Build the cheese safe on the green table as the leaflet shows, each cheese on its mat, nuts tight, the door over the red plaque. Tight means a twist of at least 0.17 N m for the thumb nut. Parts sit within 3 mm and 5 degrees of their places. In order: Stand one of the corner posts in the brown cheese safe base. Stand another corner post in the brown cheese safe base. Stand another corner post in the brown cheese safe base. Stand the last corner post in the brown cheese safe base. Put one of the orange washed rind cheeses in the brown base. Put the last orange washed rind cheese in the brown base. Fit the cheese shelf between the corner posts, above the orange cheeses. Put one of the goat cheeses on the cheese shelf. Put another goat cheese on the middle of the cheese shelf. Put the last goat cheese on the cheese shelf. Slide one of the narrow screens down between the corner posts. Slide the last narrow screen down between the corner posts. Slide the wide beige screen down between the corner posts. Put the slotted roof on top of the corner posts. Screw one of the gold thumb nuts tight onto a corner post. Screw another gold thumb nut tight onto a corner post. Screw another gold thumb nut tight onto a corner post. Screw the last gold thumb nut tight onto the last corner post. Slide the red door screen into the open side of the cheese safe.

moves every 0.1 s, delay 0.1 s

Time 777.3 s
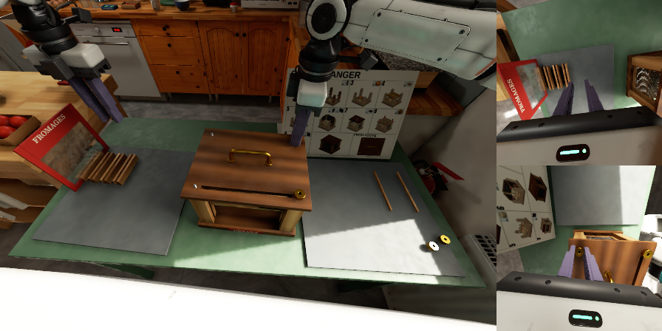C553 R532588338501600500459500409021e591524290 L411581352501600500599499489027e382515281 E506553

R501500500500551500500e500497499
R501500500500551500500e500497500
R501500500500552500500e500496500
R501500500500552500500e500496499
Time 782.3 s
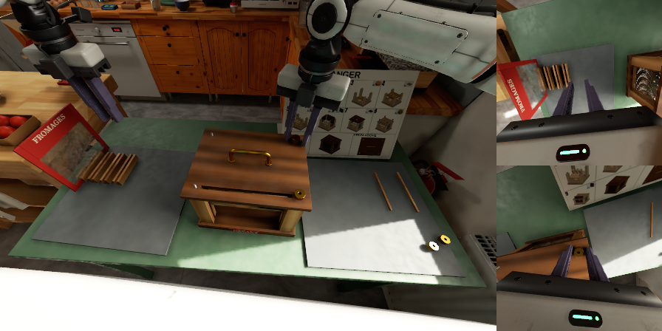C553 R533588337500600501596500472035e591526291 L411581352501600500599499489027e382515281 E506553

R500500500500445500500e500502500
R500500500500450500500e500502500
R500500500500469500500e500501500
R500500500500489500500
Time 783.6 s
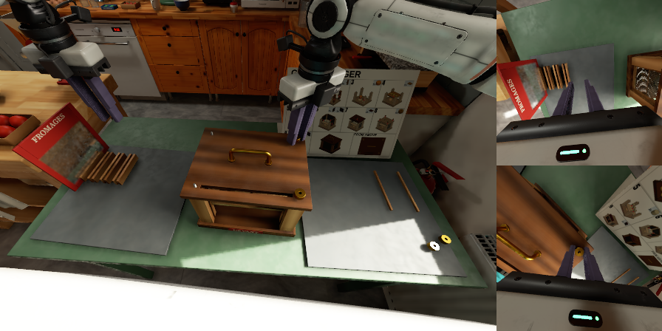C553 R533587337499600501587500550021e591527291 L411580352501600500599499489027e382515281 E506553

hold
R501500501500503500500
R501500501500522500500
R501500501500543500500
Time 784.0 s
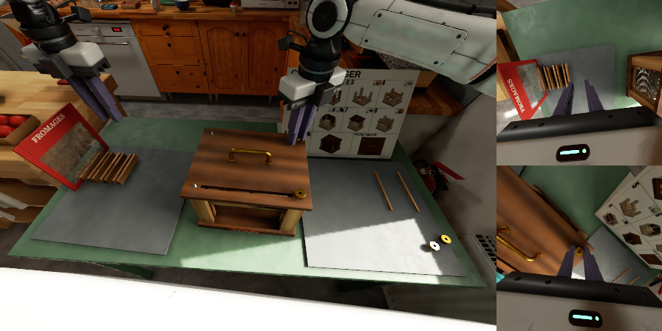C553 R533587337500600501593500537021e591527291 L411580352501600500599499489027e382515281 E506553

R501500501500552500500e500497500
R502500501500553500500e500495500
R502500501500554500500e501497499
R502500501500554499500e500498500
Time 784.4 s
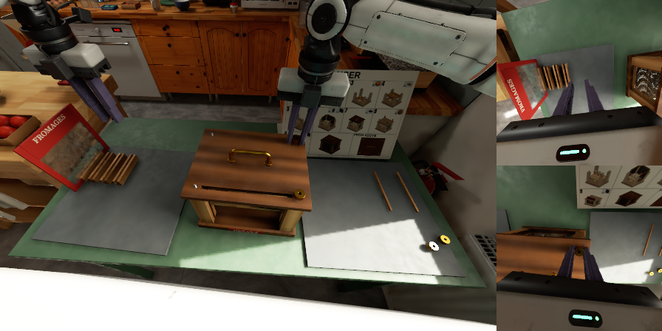C553 R533587337500600501592500461021e591526291 L411580352501600500599499489027e382515281 E506553

R502500500500554499500e500497500
R502500500501551499500e501497500
R502500500500539499500e500498500
R502500500500526500500
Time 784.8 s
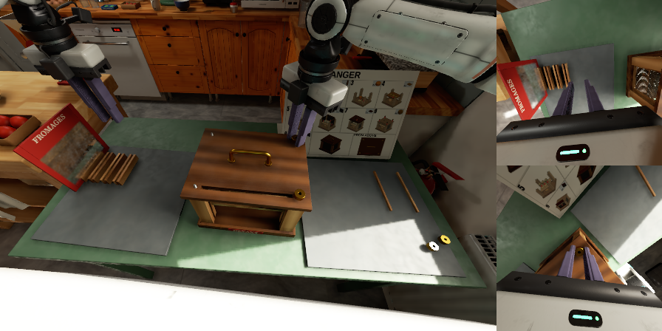C553 R532588338501600501544500410021e591525291 L411581352501600500599499489027e382515281 E506553

R502500500500516500500
R502500500500510500500
R501500500500507499500
R501500500500506499500
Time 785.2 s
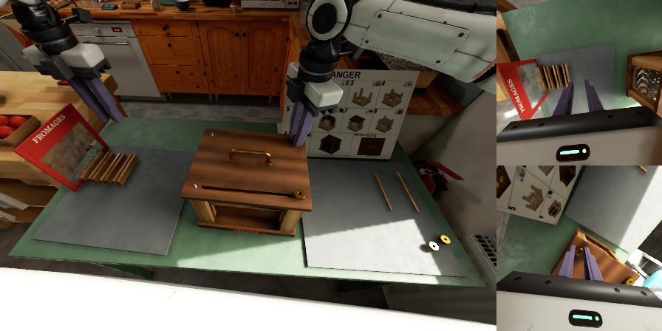C553 R532588338501600501527500404021e591525291 L411581352501600500599499489027e382515281 E506553

hold
hold
R501500500500522500500
R501500500500543500500e500496499
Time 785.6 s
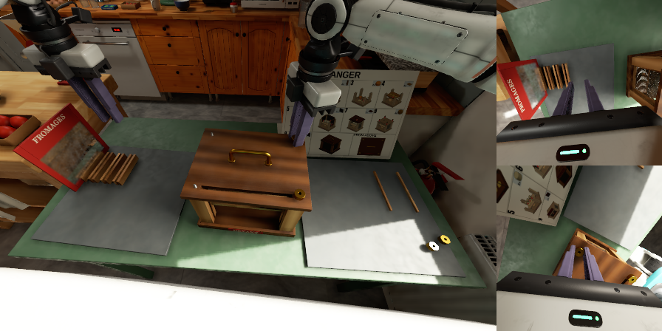C553 R532588338501600500512500401021e591525291 L411581352501600500599499489027e382515281 E506553

R501500500500549500500e500495499
R501500500500549500500e500497500
R501500500500550500500e500497500
R501500500500550500500e500497500
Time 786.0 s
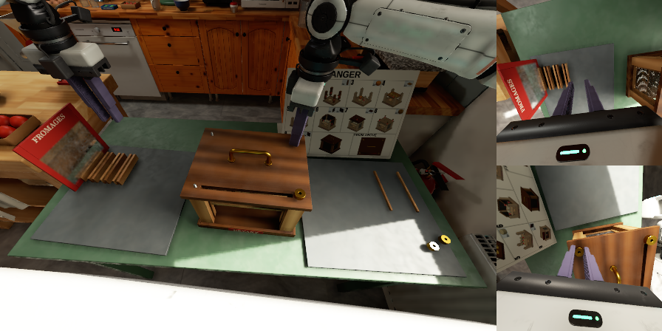C553 R532588338501600500441500419021e591524290 L411580352501600500599499489027e382515281 E506553

R501500500500550500500e500497500
R501500500500548500500e500497500
R501500500500537500500e500497500
R501500500500525500500
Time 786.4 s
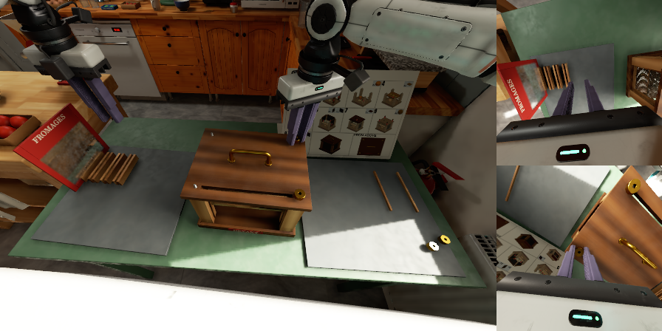C553 R533588338501600499404500473021e591522290 L411581352501600500599499489027e382515281 E506553

R501500500500516500500
R501500500500511500500
R501500500500508500500
R501500500500506500500
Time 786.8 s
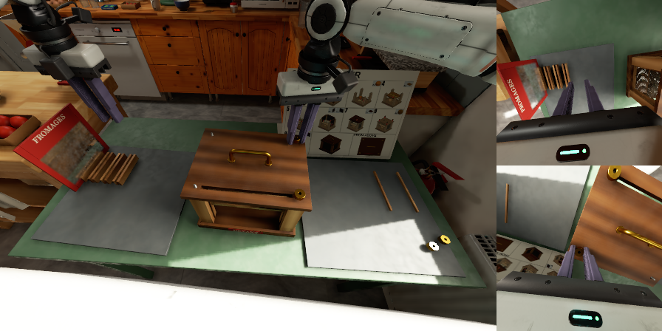C553 R533588338500600499400500490021e591522290 L411581352501600500599499489027e382515281 E506553

R502500500500504500500
hold
hold
R502500500500504500500
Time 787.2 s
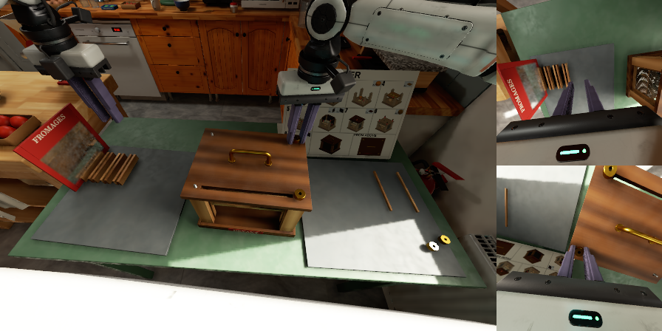C553 R533588338500600499400500493021e591522290 L411581352501600500599499489027e382515281 E506553

R502500500500506500500
R501500500500507500500
R501500500500507500500
R501500500500506500500
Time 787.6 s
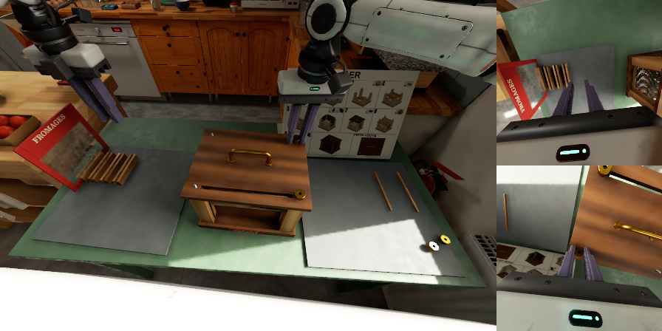C553 R533588338500600499400500501021e591522290 L411581352501600500599499489027e382515281 E506553

R501500500500506500500
hold
hold
R501500500500502500515
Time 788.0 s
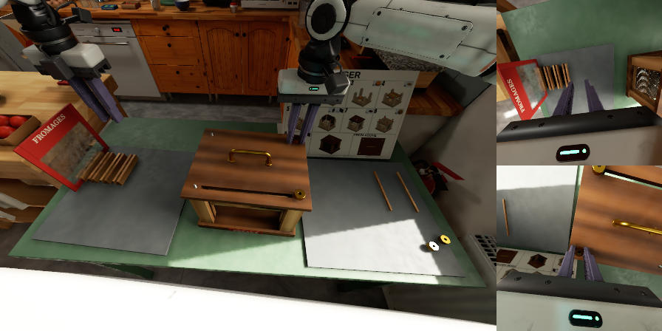C553 R533588338500600499400500506021e591522290 L411581352501600500599499489027e382515281 E506553

hold
hold
hold
hold
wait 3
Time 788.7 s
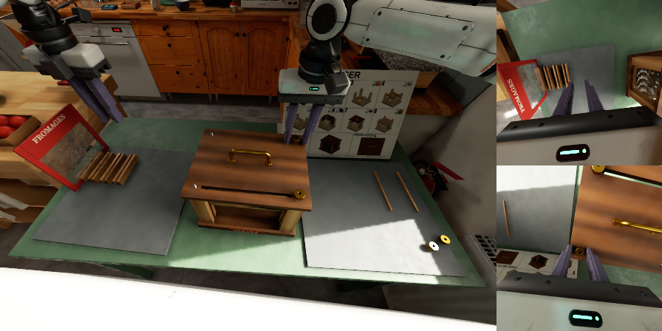C553 R533588338500600499400500507036e591522290 L411581352501600500599499489027e382515281 E506553

R500499500 L500502500e500505500
R500496501
R500489500
R502483498500499500500
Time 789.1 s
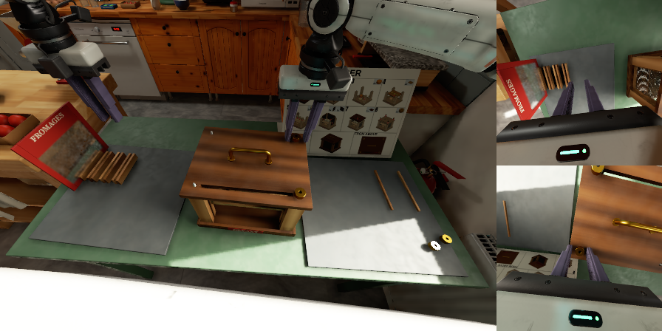C553 R533584338500600499400500507036e591521290 L411580352501600500599499489027e382515281 E506553

R508485494500495500500
R516489490500491500500
R525495486500487500500
R530500483500484500500
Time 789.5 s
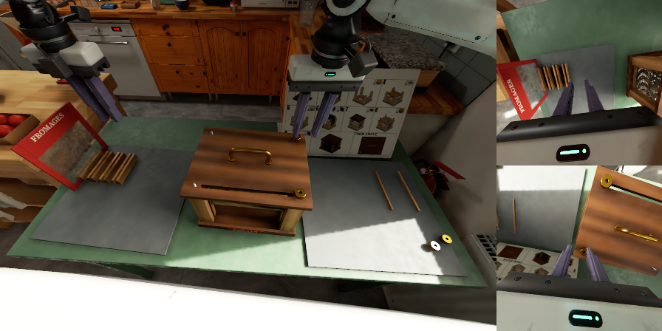C553 R540579334500600500400500494036e598519286 L411580352501600500599499489027e382515281 E506553

R533503482500483500500
R533503482500483500500
R533504483499482500500e528503478
R533506483499482500500
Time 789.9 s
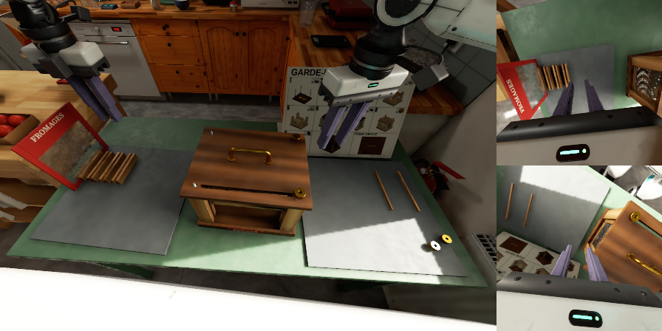C553 R554581326500600500405500468036e611521277 L411580352501600500599499489027e382515281 E506553

R532509483500483499500
R531511482500483499500
R530514482499483500500
R530517482499483500500
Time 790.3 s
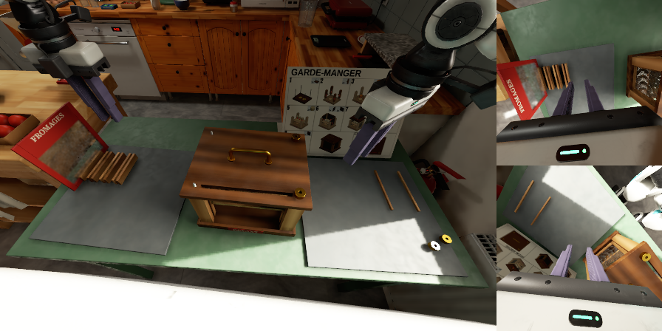C553 R567586318500600500417500444036e622526265 L411580352501600500599499489027e382515281 E506553

R530518482500483499500
R529518482500482499500
R528518483500482500500
R528518483500483500500
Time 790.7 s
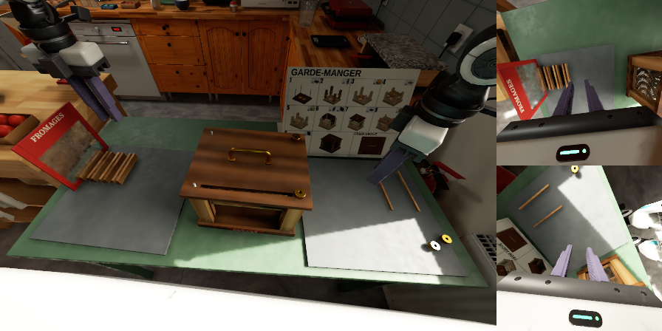C553 R580594310500600500435500424036e630530253 L411580352501600500599499489027e382515281 E506553

R528519482500483500500
R528519482499483499500
R528519483500483499500
R529519484500482500500
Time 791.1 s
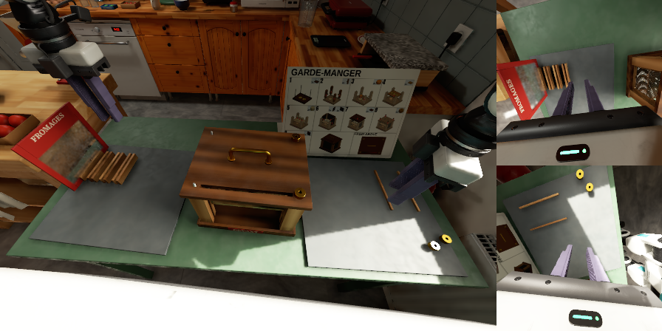C553 R593602302501600501457501410036e635534239 L411580352501600500599499489027e382515281 E506553

R529519483500482500500
R528518482500483499500
R528518481500483499500
R528518482500483500500
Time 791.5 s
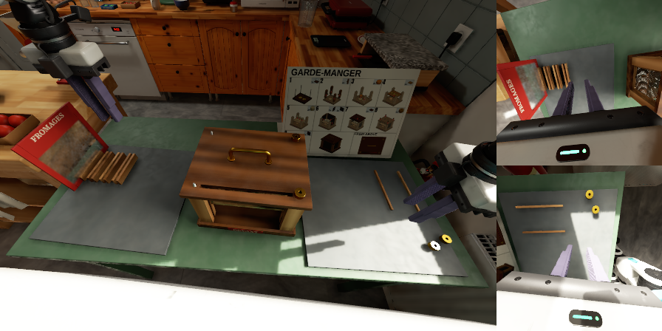C553 R605610294501600501483501401036e637535226 L411580352501600500599499489027e382515281 E506553

R528519482500482500500
R528519483500482500500
R528519484500483500500
R528519485500483499500
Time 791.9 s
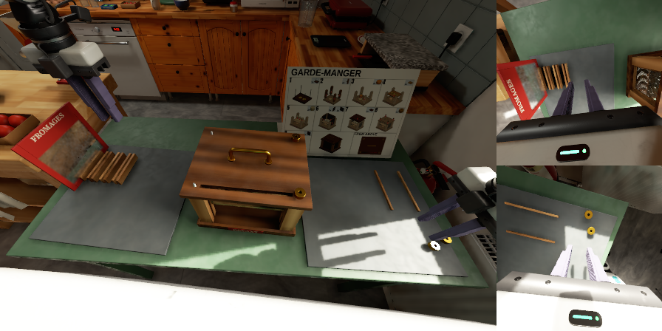C553 R617619286500600500509500400036e637535215 L411580352501600500599499489027e382515281 E506553

R523520486500485499500
R518520488501489500500
R511519493501494500500
R505517497
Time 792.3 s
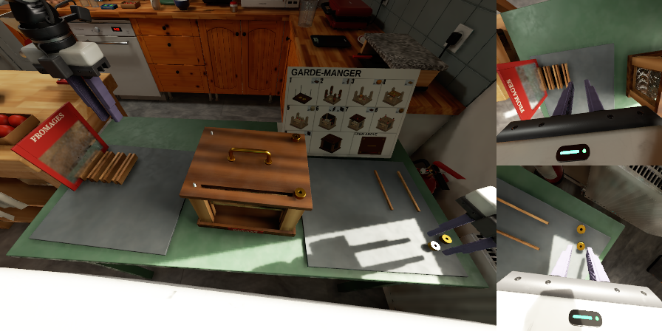C553 R625627281500600501526501404036e637535211 L411580352501600500599499489027e382515281 E506553

R502515499500499500500
R501513500
R500510500
R500507500
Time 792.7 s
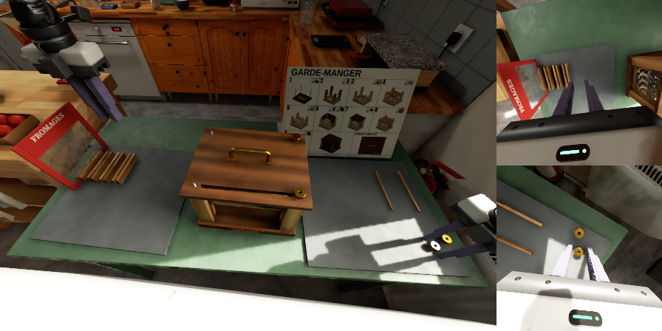C553 R626633281500600501527501404036e637536213 L411580352501600500599499489027e382515281 E506553

R500504500
hold
hold
R500501500500500500500
R499501501500500500493
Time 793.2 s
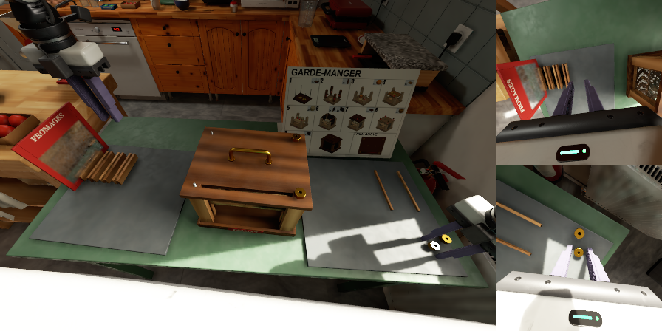C553 R626634281500600501527501404036e637536213 L411580352501600500599499489027e382515281 E506553

hold
hold
R499501501500500500504
R500501500500500500493
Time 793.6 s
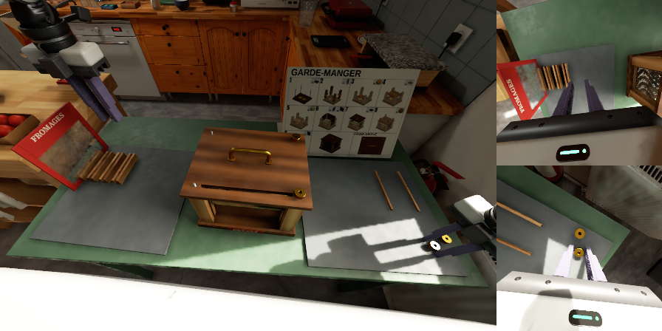C553 R626634281501600501527501404029e637536214 L411580352501600500599499489027e382515281 E506553

hold
hold
R499501500500500500504
R500501500500500500504
